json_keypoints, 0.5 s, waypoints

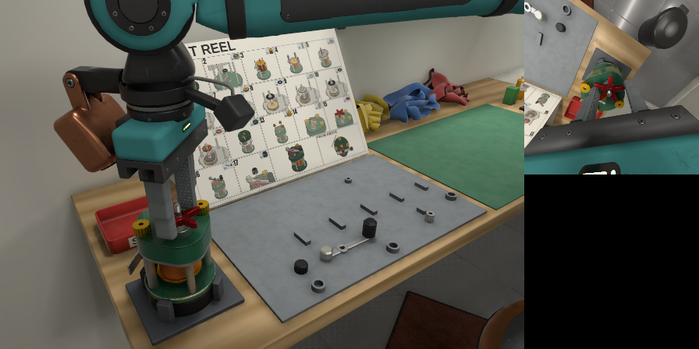R 783 341 152, 0 0 -100, -5 100 0, 46. Camera 579 667 409, 26 -83 -49, -96 -29 -2
{"arm": {"points": [782.7, 340.8, 271.6, 784.3, 307.8, 151.7, 781.1, 373.4, 151.6]}}

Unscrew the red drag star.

{"arm": {"points": [779.3, 337.3, 271.6, 808.5, 329.5, 151.7, 751.0, 345.5, 151.5]}}
